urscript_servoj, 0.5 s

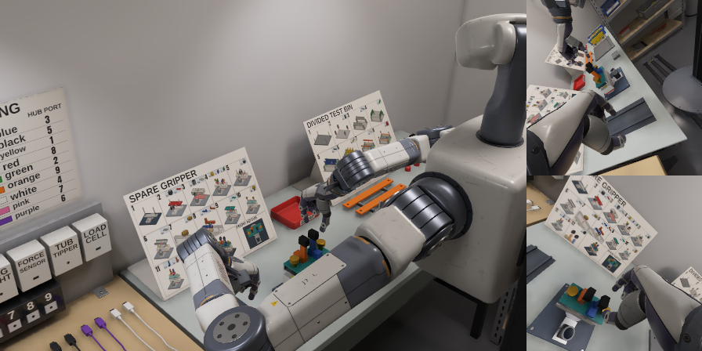R joints 61 24 -82 116 27 -95 84, 480 -14 203, 0 0 -100, 100 0 0, 25, tips 15 19 124, 15 75 126, 6 43 74, -10 40 66, -22 39 59. L joints 25 71 -40 108 103 -64 -66, 416 297 169, 0 0 -100, -9 100 0, 25, tips 15 -19 124, 15 -74 125, 6 -44 74, -10 -40 66, -21 -39 60. Torso joints 817. Base. Camera -325 947 1059, 63 -60 -50, -69 -72 0
servoj([1.0667, 0.4257, -1.4314, 2.0307, 0.4795, -1.6546, 1.4701]) # right
rq_move(188) # right
set_thumb([0.015, 0.019, 0.124]) # right
set_index([0.015, 0.075, 0.126]) # right
set_middle([0.006, 0.043, 0.074]) # right
set_ring([-0.010, 0.040, 0.066]) # right
set_little([-0.022, 0.039, 0.059]) # right
servoj([0.4397, 1.2363, -0.7030, 1.8794, 1.7927, -1.1140, -1.1447]) # left
rq_move(189) # left
set_thumb([0.015, -0.019, 0.124]) # left
set_index([0.015, -0.074, 0.125]) # left
set_middle([0.006, -0.044, 0.074]) # left
set_ring([-0.010, -0.040, 0.066]) # left
set_little([-0.021, -0.039, 0.060]) # left
set_torso([0.817])
set_base([0.000, 0.000, 0.0000])

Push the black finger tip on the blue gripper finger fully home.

servoj([1.0300, 0.4261, -1.4574, 2.0014, 0.4324, -1.6142, 1.4758]) # right
set_ring([-0.010, 0.041, 0.066]) # right
rq_move(190) # left
set_little([-0.022, -0.039, 0.059]) # left
set_base([0.000, 0.000, -0.0001])
